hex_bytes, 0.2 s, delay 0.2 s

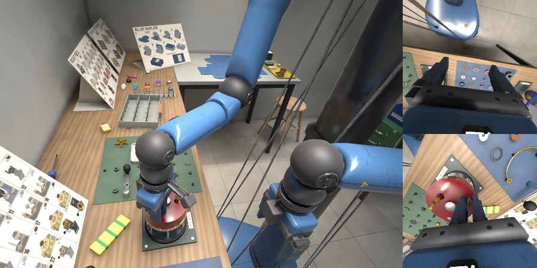R -64 514 319, 0 100 0, -40 0 -92, 16. L 202 453 244, 0 100 0, 21 0 -98, 94. Base. Camera 645, 6 61 79, 100 -9 0

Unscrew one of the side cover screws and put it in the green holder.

8007FF809805801D21D4D800800800800800800000800800800
